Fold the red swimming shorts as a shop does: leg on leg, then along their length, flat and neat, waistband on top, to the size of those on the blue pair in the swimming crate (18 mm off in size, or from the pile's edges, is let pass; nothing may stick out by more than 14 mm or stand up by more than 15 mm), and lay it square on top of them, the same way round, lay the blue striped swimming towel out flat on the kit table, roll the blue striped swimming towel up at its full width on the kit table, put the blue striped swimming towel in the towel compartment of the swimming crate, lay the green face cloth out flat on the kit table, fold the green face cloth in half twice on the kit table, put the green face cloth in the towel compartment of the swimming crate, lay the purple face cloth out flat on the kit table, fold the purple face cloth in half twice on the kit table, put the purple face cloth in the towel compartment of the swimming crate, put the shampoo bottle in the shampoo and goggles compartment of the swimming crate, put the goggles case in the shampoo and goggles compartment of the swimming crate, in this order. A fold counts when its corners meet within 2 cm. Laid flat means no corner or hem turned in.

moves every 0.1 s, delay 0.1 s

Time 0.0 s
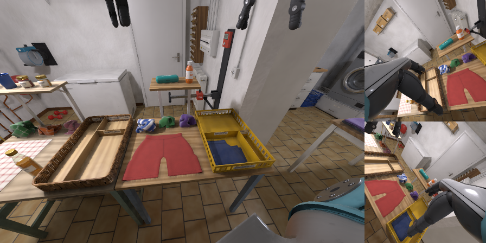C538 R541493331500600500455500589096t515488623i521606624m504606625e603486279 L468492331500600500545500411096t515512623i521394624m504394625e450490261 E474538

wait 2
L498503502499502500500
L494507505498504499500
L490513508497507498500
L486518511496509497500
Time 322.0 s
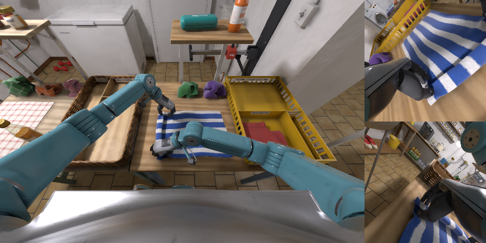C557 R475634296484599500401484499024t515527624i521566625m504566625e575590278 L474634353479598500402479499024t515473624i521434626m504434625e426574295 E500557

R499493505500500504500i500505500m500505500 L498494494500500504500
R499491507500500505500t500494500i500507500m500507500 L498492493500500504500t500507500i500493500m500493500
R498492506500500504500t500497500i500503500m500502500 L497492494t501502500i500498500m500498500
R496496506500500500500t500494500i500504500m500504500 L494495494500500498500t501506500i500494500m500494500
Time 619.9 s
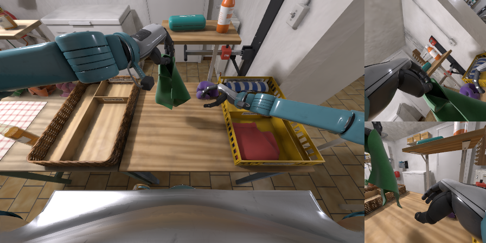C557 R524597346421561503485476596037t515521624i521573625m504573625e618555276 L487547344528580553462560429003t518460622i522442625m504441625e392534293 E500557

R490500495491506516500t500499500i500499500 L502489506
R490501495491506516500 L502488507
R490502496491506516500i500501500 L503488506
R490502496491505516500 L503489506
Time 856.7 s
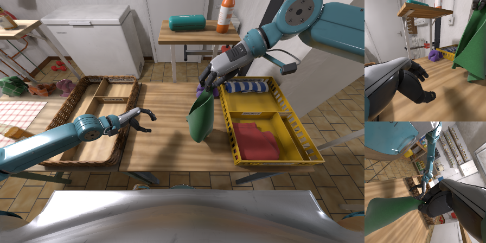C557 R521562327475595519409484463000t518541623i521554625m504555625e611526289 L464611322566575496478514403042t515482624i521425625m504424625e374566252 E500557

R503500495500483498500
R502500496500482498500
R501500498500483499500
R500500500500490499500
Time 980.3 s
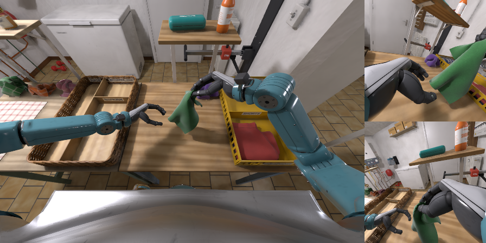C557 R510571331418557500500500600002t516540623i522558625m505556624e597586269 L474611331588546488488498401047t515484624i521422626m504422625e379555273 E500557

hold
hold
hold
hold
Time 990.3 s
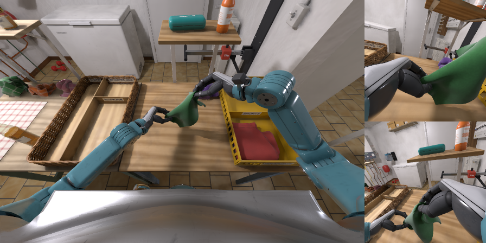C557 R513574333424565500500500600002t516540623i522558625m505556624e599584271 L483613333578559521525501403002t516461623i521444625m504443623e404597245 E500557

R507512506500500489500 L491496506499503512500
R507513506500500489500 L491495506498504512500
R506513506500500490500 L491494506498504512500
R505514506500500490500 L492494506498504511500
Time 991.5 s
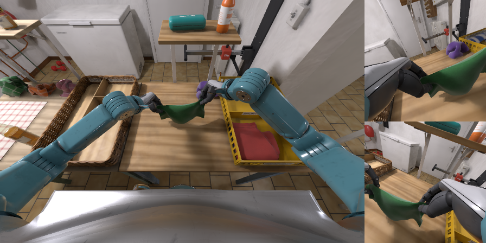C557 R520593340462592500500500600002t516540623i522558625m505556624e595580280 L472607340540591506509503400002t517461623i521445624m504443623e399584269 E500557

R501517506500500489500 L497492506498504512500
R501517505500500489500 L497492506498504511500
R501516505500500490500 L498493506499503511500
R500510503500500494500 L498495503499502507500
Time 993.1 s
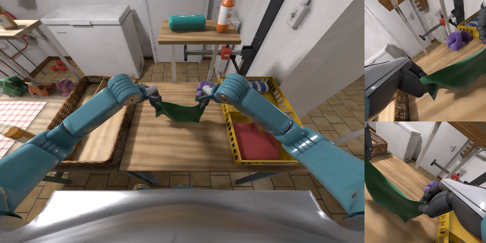C557 R521603343482598500499500600001t516540623i522558625m505556624e590580284 L470603343518598500501500400002t517461623i521445624m504443623e403579280 E500557

hold
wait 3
R501502502 L497504502500500496500
R502505503500500501500 L495509503500500492500
R502507503500500502500 L494512503500500491500
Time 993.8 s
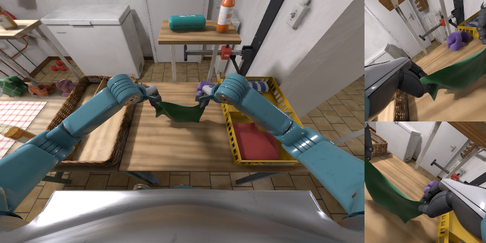C557 R521604344482598500499500600001t516540623i522558625m505556624e590580283 L470604343520598500501500400002t517461623i521445624m504444623e402579279 E500557

R502508502e505500496 L494512502500500491500
R503509501500501501500 L495513501500500490500
R503510500501501501500 L495513501501500491500
R502512497503501501500 L496514498503499494500
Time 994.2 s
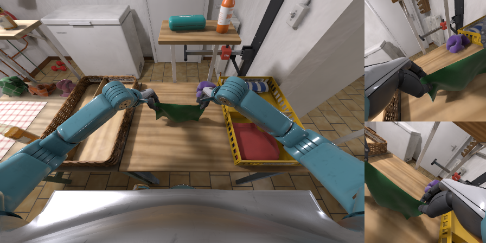C557 R522607345480598500500500600001t516540623i522558625m505556624e591580282 L468609344533594500501500400001t517461623i521444625m504444623e398581272 E500557

R501514494505501501500 L497515495505497498500
R501515491507501500500 L498515493507497500500
R501515488507502500500 L499514491507497500500
R501514486507502500500 L499513489507497501500
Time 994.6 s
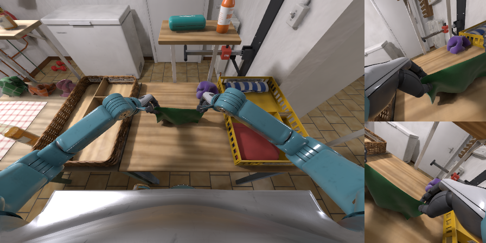C557 R522613343479598506501494600001t516540623i522558625m505556624e593584277 L468615343538592507503506400001t517460623i521444625m504444623e397585266 E500557

R502513485507502499500 L499512488506497502500
R502512484507501499500 L499511486506498502500
R501511483506501500500 L499510485506498502500
R501511482506502500500 L499510484506497502500e498507480
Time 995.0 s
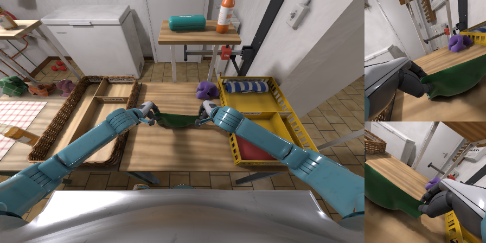C557 R522618337479596516503484599001t516541623i522558625m505556624e595588269 L468620338536592516507515401001t517460622i521444625m504444623e397589258 E500557

R501512482506502499500 L499510483506497502500
R501513481506502499500e504506482 L499510482506498502500
R501513480507502498500 L500511482507498503500
R501513480507501498500 L500511482507497503500
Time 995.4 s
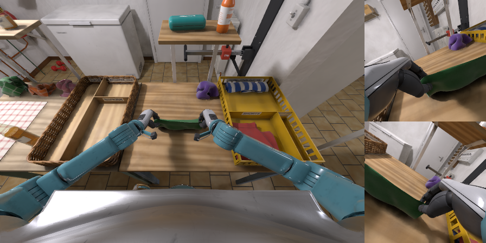C557 R522623330480595525505476597001t516541623i522558625m505556624e596591261 L468624331533591525509524403001t517460622i521444625m504444623e397592249 E500557

R501513480506501498500 L500511482506497503500
R501511484506502498500 L500509485506498504500
R501508488506502498500 L500507489506498504500
R501504494504501499500
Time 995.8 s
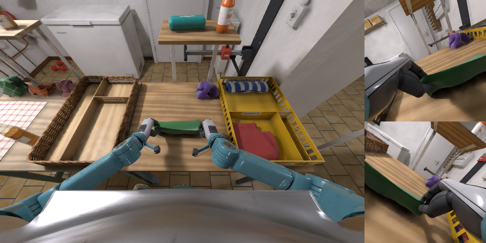C557 R522628322483592534506466594001t516541623i522558625m505556624e597594253 L468629325528590535511533406001t517460622i521444625m504444623e399595239 E500557

R501501498 L499501498
hold
hold
R501500500
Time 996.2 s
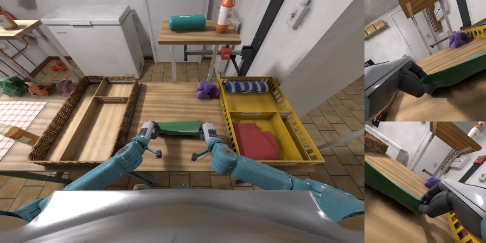C557 R522629321484591537506463593001t516541623i522558625m505556624e597595251 L468630323526589538511536407001t517460622i521444625m504444623e400596237 E500557

hold
R501501499 L499500500
R501505494503501499500 L500504494503499502500
R500510488505501499500 L501509488505498503500
R500512484506501498500 L501511486506498503500
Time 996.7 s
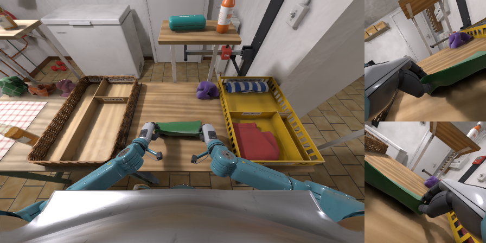C557 R522630319485590540507461592001t516541623i522558625m505556625e596595250 L468631321524588540511538408001t517460622i521444625m504444623e401596235 E500557

R500511485507501498500 L501509487507498503500e506503483
R500508490507501498500 L501507490507498503500
R500506494506501498500 L501505493506499503500t500488496
R500504497t501510497i499490497m500497499 L500503496503499503500t500489497i499509497m500502500
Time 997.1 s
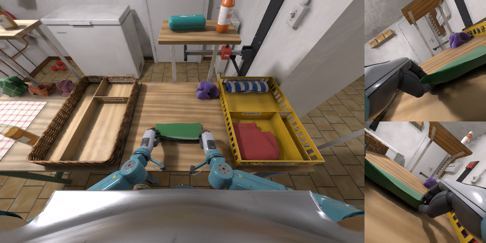C557 R522634314487587548507452588001t516541623i522558625m505556625e595597244 L469634317519585549512547413001t517460622i521444625m504443623e404598228 E500557

Rt500500499i499497499m500501500 L500501498t500490497
R501500500t499492501i499503500m500505501 L500500500500500502500t499494498i500506498m500501500
Rt499494501i499502500m500503500 L499499500t499502500i500500499m500498500
Rt499489501i499508500m500508500 L499499500500500501500t499510501i501492500m500492501
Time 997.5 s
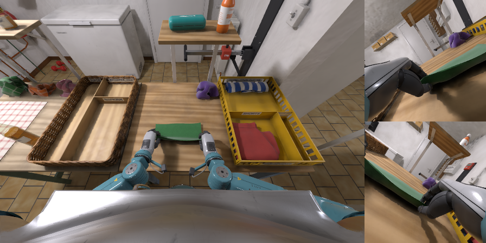C557 R522634314488586550507451587008t515536624i521559625m504559625e595597242 L468635316516585550510549414003t517461623i521443625m504443624e405598226 E500557

R501500499t500495501i500503500m500503500 L499499499500500501500t499507501i500496500m500496501
R501499497t500494500i500505500m500505500 L499499496t499511501i500491501m500493501
R501499495499500500500t500498500i500502500m500501500 L499499492499500501500t499504500i500497500m500498500
R500499493498500500500t500497500i500504500m500504500 L499499488498500500500t500505500i500495500m500495500
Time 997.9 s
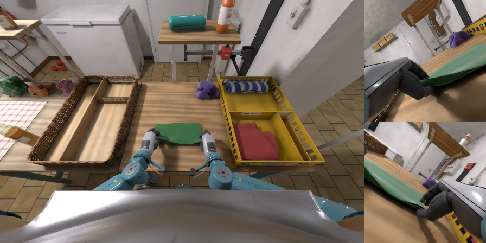C557 R523634313488586550507451587021t515529624i521565626m504565625e595597242 L468634315515585550510549414020t515471624i521435625m504435625e405598226 E500557

R500499492i500502500m500502500e504498500 L499500486498500500500t500502500i500498500m500498500
R501499492499500500500t500497500i500503500m500503500 L499499487t500503500i500497500m500497500
R502498495498498500500 L498498490498501500500i500498500m500498500
R504494499495493499500t500497500i500502500m500502500 L494493496495505499500t500502500
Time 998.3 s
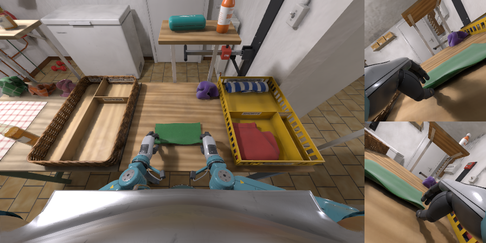C557 R523634310488587548506453588027t515526625i521568626m504568625e597597241 L467634310515586548510547412027t515474624i521432625m504432625e403597222 E500557

R508489504492488499500i500502500m500502500 L489487501492509499500
R512482507491485498500m500502500 L484479503491511498500
R515477509490484498500t501498500i500502500m500502500 L480474503490511498500
R517474509490483498500 L478471503490511498500
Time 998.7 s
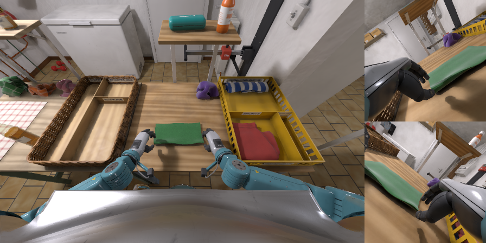C557 R527628311483592535489463592032t515524624i521570626m504570625e606590246 L462627309522591536499537407029t515475624i521431625m504431625e392590227 E500557

R516475509491483498500t500498500i500502500m500502500 L479472503490511499500
R513480508491484498500 L484478502490511498500
R509486506491486499500 L489485502491510498500
R504492503494491500500 L494491501494506499500
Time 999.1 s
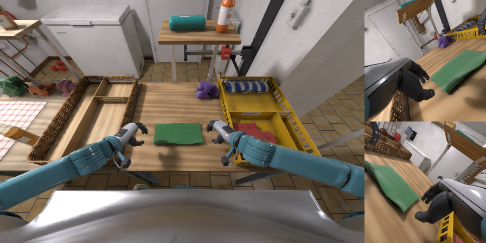C557 R533619314480596518466476591035t515522624i521572626m504572625e618574255 L455617309529594519485524404029t515475624i521431625m504431625e376573237 E500557

hold
hold
hold
hold
R500500508500496500500i500499500m500499500 L500501503502506501500
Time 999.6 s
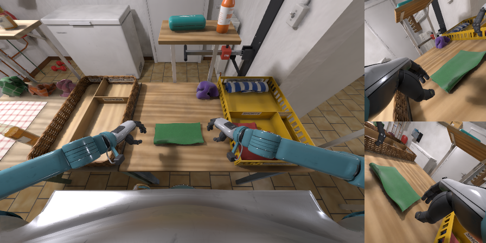C557 R533618314479597513461479590036t515522624i521572626m504572625e621569258 L454616309530594514481520404029t515475624i521431625m504431625e373567240 E500557

R499501516501493499500t500501500 L500501505504511502500
R499501520502492499500 L500502505504513502500
R498501519503491500500i500499500 L501502505504514502500t500499500
R499501518503491500500 L501503505504514502500
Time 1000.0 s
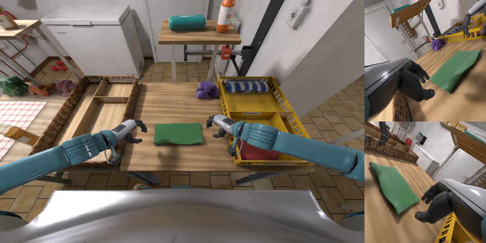C557 R533618319479597513454478586034t515522624i521571626m504572625e620568261 L454616311529594514469524408029t515475624i521431625m504431625e372565242 E500557

R498502518502492500500t500501500i500499500 L502504504504514502500
R498502517502492500500m500499500e498492514 L502505504504514502500
R498502516503491500500m499500500 L502506504504513503500
R498503515503491499500m500499500 L502506503505513503500m500501500
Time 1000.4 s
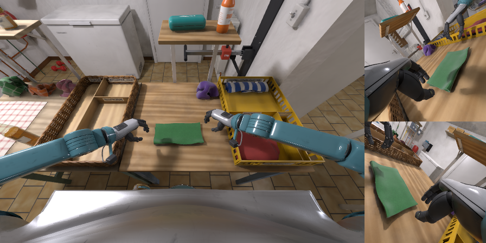C557 R532619327477596514443475579033t515523624i521570626m504571625e619565266 L455618313529595514450528418028t515475624i521431625m504431625e371561245 E500557

R497504514502491499500i500499500 L503506502505514502500
R497504513502491500500t500501500m500499500 L503507503504514502500
R498504512502492500500 L503507503504513502500
R497504511502492500500m500499500 L504507502504513502500i500501500
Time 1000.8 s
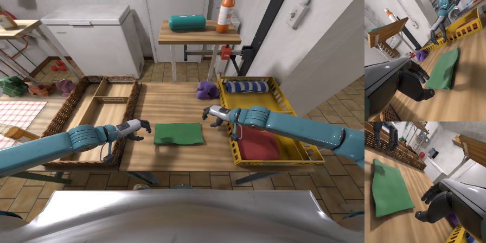C557 R531620333476596514433473569032t515523625i521570625m504570625e617562272 L456621314528595515433530432028t515475624i521431625m504432625e371559251 E500557

R497504510502491500500i500499500m501500500 L504508501504514503500
R497504508502491500500t500501500m500499500 L505508501504514503500
R496504507503492500500m499500500 L505509500504513502500e505484526
R495505505502491500500m500499500 L505511500503508501500e505489521
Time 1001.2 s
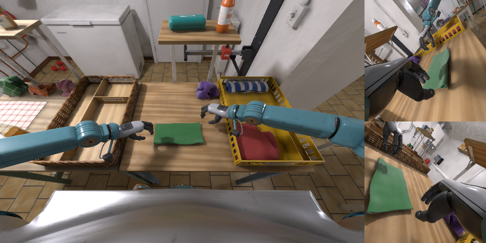C557 R529622337474596514425471559030t515524625i521569625m505570625e615557278 L458624315528595515420531448028t515475624i521432625m504432625e372555258 E500557

R496506505502491500500m501500500 L505513500502504499500e507498514
R495506506503492500500t500501500m500499500e481465531 L508516499501502498500e507506511
R498506504503493499500e476462531 L509517499501502498500e508508511
R501507503501495499500e481475521 L510514499501502498500e508507510
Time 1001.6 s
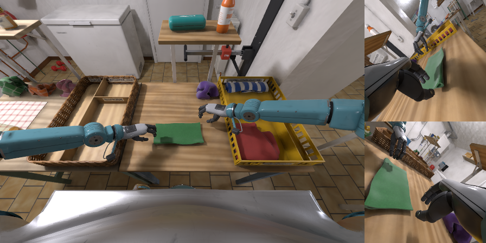C557 R527624340472595515418468548029t515525625i521569625m505569625e609546289 L460629315530594516417534456027t515475624i521432625m504432625e374553266 E500557

R500510501500497500500e488494510 L510509500501501498500e508507508
R497514499500498501500e491506505 L512505500e504513500
R496516499501499501500e492511504 L511502500e503518491
R496516500501499501500e493513502 L510501499500500500500e503520488
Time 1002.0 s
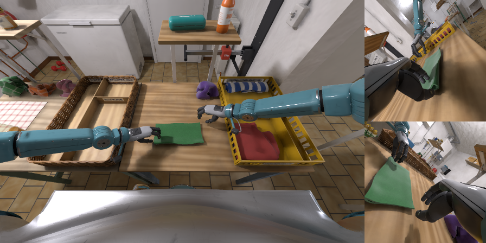C557 R526628341471595515416467543028t516525625i521569625m504569625e603541295 L465634315533593517417537458027t515475624i521432625m504432625e377557269 E500557

R496515500501499502500e493513502 L509499500e503518489
R496511501501499502500e494511501 L507500501e503514493
R495508501e496510500 L505500502
R495504500500499501500e498508499 L503500504
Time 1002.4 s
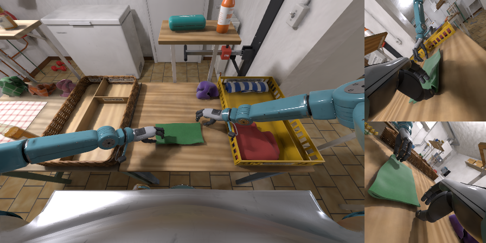C557 R525634341468594516416465541028t516525625i521569625m504569625e600546296 L469634315532593516417536458027t515475624i521432625m504432625e379565265 E500557

R496502500 L501499506
R496502500500500500500 L500500511
R496502501 L500500515
R496502500t500499500 L499500518
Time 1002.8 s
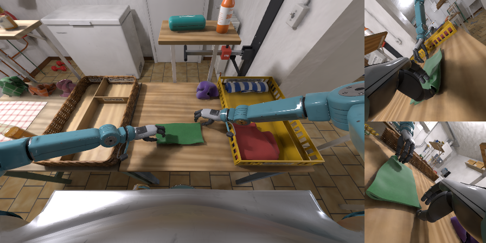C557 R523635341468593516416464541027t515526624i521569625m504569625e599548296 L470634318533593517417537458027t515475624i521432625m504432625e380564267 E500557

R495502500 L499499520e506498511
R495502500 L499499519e505510499
R495501500 L500500516
R495501499 L499499516
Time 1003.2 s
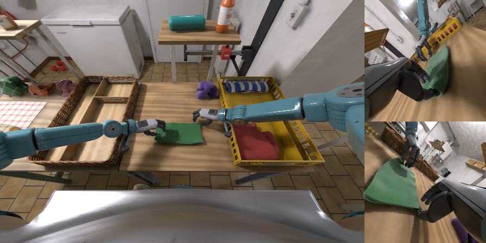C557 R521635341468593516416464541028t515526624i521569625m504569625e599549296 L469634325533593516417536458027t515475624i521432625m504432625e382563272 E500557

R495500499 L499499515
R495499499 L499500515
R495498499 L499500514
R495497498 L499500513
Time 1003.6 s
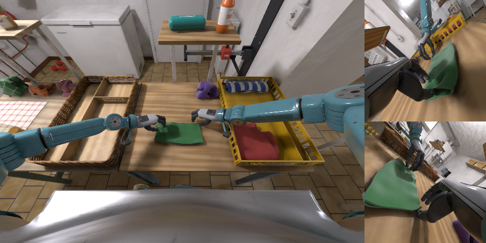C557 R519635341468593515416465541028t515526624i521569625m504569625e599550296 L469633332533593516417537458027t515475624i521432625m504432625e385567272 E500557

R496497498 L500499511
R497497499 L500499509
L500500506
R499499500
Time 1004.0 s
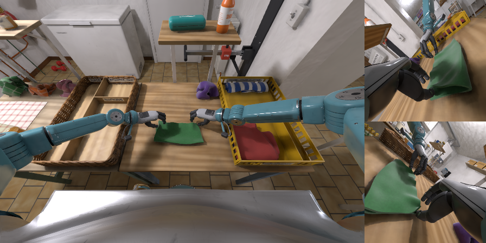C557 R517634340468593516416464541028t515525624i521569625m504569625e599551295 L469633336533593516417536458027t515475624i521432625m504432625e387568274 E500557

hold
hold
hold
hold
R500500498500495499500t500502500i500498500 L501501501500501500500
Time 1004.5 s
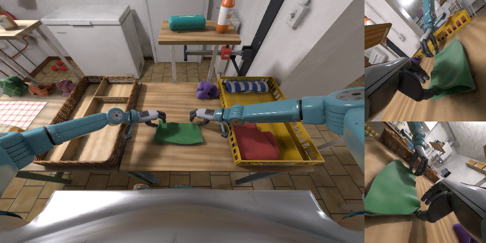C557 R517634340468593516416464541028t515525624i521569625m504569625e599552295 L469633337533593517417537458027t515475624i521432625m504432625e387569274 E500557

R500501497500491499500t501506499i500496499m500498500 L502501502
R500501498499488498500t500502500i500499500m500499500 L503502502500501500500
R500501497499488498500t500505499i500497499m500498499e479482515 L503502501500502500500
R500500498499488498500t500499500i501500500m500499500 L504501501
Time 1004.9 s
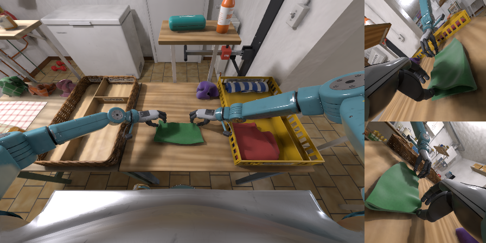C557 R517634339468594512412466531023t515529624i521566625m504567625e593544301 L470634338533593516416537459027t515475624i521432625m504432625e388569274 E500557

R500502497499488498500t500505499i500497499m500498500e485494508 L504500501500501500500
R500501499499488498500t501508498i500495499m500497500 L504500502500502500500
R501502499499489498500t501511497i499493498m500496499e487498505 L505500502500503500500
R499501500499492495500 L505500501500503500500
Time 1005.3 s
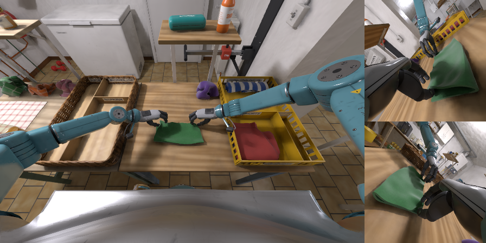C557 R517634338469595505406468516016t515533623i521563624m504565625e586540305 L471634338533593515415537462027t515475624i521432625m504432625e390570275 E500557

R499502499499496492500t500505499i500496499m500497499 L505500501500503500500
R499501500499498491500 L504500501500503500500
R499501500499498492500i500498500 L503500501500503500500t500498500i500502500m500502500
R500501500500499496500t500503500i500497500m500498500e501501500 Lt500497500m500501500
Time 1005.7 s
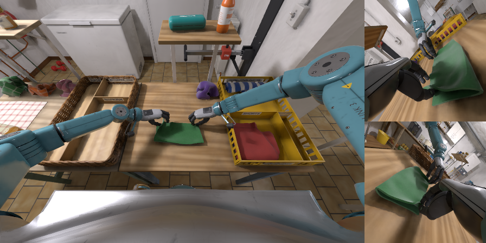C557 R517635338477597502403477508005t516540621i521558623m504562624e581537307 L473634339534593514413537466027t515475624i521432625m504432625e392571276 E500557

R501500500501500500500e508505497 Lt500499500m500502500
R502500500500500503500t500504499i500497500m500498500e510507496 L499500500m500501500
R502500500500500503500t500505499i500496499m500497500e509507496 L498500499t501495499i500503499m500502499
R503501500500500503500 L497501499t500496500i500504500m500504500
